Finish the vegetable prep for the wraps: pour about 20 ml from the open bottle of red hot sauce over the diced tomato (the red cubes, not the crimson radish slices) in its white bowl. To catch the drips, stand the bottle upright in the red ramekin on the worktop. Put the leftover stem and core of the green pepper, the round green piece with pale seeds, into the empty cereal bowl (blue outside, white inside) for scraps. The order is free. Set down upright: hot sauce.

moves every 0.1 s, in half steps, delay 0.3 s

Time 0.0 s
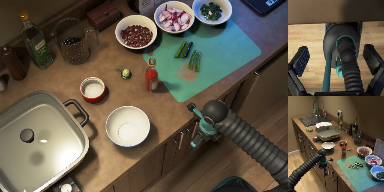C562 R552834385499600501576500564096e625811333

hold
R500494500
R500484500e500484500
R500468500e500466500
R500454500e500456500
R500446500e498456502
R500452500e498458502
R500458500e500460500
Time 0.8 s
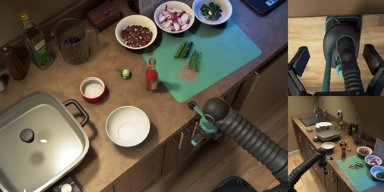C562 R552828386499600501576500564096e625805333

R500460500e500460500
R500460500e500460500
R500462500e500460500
R500462500e500460498
R500468500e505460497
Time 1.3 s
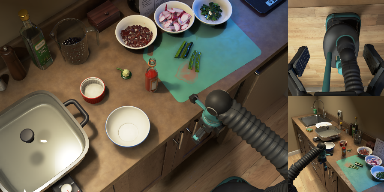C562 R552816385499600501576500564096e624794334

R500482500e505470497
hold
R500500500
hold
hold
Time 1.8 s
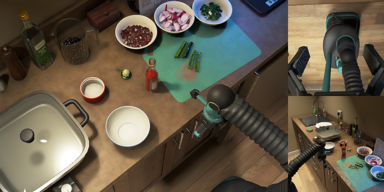C562 R552809385499600501576500564096e625785333

R500496500503500505500
R500490502507500509500
R500482502513500518500
R495478503518500525500
R493474505522500528500
R486474512522498528500
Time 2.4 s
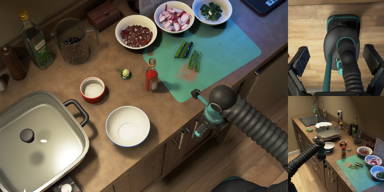C562 R552808386495600504576502564096e628786331

R479472519523496530500
R469472527525496531500
R460472536526496529500
R450474544526496527500
R441478553528494525500
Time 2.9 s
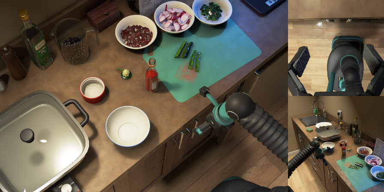C562 R548801389469592523574508567096e637789325

R434480558530494525500
R427480563530492525500
R422478564530492525500
R424478565530494525500
R429480563528494525500
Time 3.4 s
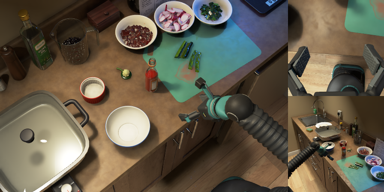C562 R532795402447574542568507572096e634788326

R436482556527494523500
R445484548523494520500
R462486534518496515500
R476492522511498508500
R488498510505498505500
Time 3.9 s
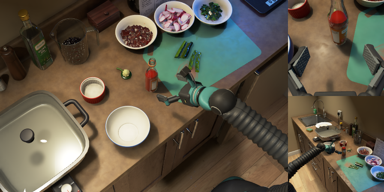C562 R513789418432549554563502578096e627786331

R495500503
hold
hold
R506510503
R507518509
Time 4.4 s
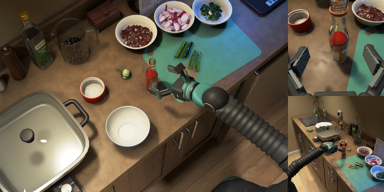C562 R509788422428541555561501579096e625786332

R491524519
R473526528
R465524529
R470516523
R479510515
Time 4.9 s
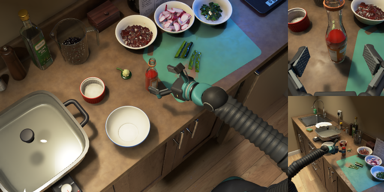C562 R507792426428541555561501579096e623785334

R488508510
hold
R498502502
hold
R500500500500500500460
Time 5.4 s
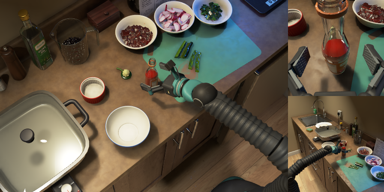C562 R502795430428541555561501579096e618785338

R500500500500500500460
R500500500500500500460
hold
R500500500500500500460
R500500500500500500460
R500500500500500500460
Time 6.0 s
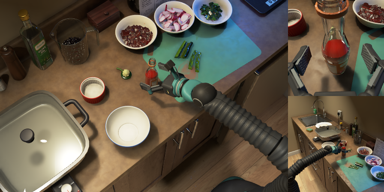C562 R502795430428541555561501579076e618785338

R500500500500500500490
R500500500500500500490
R500500500500500500490
hold
hold
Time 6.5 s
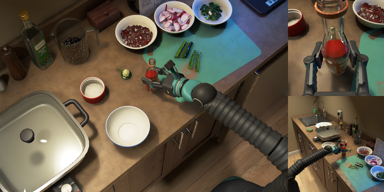C562 R502795430428541555561501579045e618785338

hold
hold
R500486500
R500472500
R502456500
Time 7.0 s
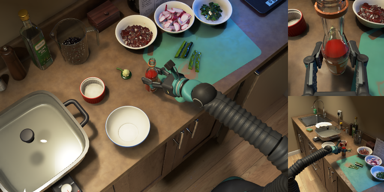C562 R502795430428541555561501579045e618785338

R502450500
R502458500
R500472500
R500486500
hold
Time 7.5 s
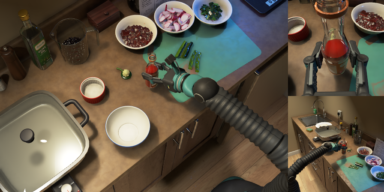C562 R502786430428542555561500579045e616785339

hold
R495484505498500502500
R486470512493500503500
R474462524485502508500
R462462534477502514500
